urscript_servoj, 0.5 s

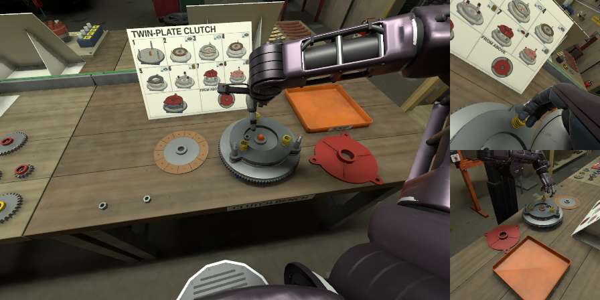R joints 126 48 -124 124 68 -74 98, 485 -177 1009, 0 -1 -100, 94 -34 1, 69, tips 6 -20 98, 18 62 105, 3 62 105, -8 34 55, -18 33 50. Torso joints 627. Base. Head -13 52. Camera 124 -19 1341, 60 -14 -79, -23 -97 0
servoj([2.1915, 0.8326, -2.1577, 2.1611, 1.1806, -1.2995, 1.7023])
rq_move(36)
set_thumb([0.006, -0.020, 0.098])
set_index([0.018, 0.062, 0.105])
set_middle([0.003, 0.062, 0.105])
set_ring([-0.008, 0.034, 0.055])
set_little([-0.018, 0.033, 0.050])
set_torso([0.627])
set_base([0.000, 0.000, 0.0000])
set_head([-0.2310, 0.9070])

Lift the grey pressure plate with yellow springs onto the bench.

servoj([2.1916, 0.8321, -2.1577, 2.1607, 1.1803, -1.2986, 1.6991])
rq_move(66)
set_thumb([0.013, -0.010, 0.103])
set_index([0.013, 0.088, 0.105])
set_middle([0.005, 0.037, 0.064])
set_ring([-0.009, 0.034, 0.054])
set_little([-0.017, 0.033, 0.050])
set_base([0.000, 0.000, -0.0001])
